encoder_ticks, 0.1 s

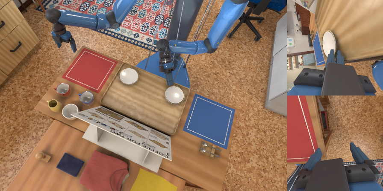R joints 47 28 87 4 -112 -51, 439 -583 40, 7 2 -100, 10 -100 -1, 94. L joints -54 -8 114 -57 -104 -10, 391 92 30, 61 55 -57, -43 -38 -82, 10. Torso joints 555. Base. Camera 937 87 926, -41 -11 -91, -40 91 7
2586,2363,3035,2094,770,1467,94,1428,1958,3348,1397,860,1935,10,555,0,0,2048

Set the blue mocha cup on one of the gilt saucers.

2573,2355,3069,2147,769,1439,94,1413,1963,3363,1390,836,1925,14,555,0,0,2048
